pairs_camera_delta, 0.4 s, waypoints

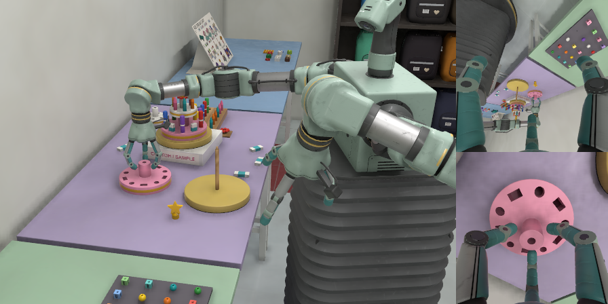R -275 35 1698, 0 90 43, 7 43 -90, 54, tips 0 -35 147, 30 17 146, -30 18 146. L 114 77 988, -20 66 73, -55 54 -64, 142, tips 0 82 147, 71 -41 147, -71 -41 147. Base. Camera 831, 1 -90 -43

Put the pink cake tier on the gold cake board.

R: position x=+0 y=+0 z=+0 grip=-12 thumb thumb_x=+0 thumb_y=+8 thumb_z=+0 index index_x=-5 index_y=-3 index_z=+0 middle middle_x=+5 middle_y=-3 middle_z=+0 | base forward=+0 left=+0 turn_left=+0.0
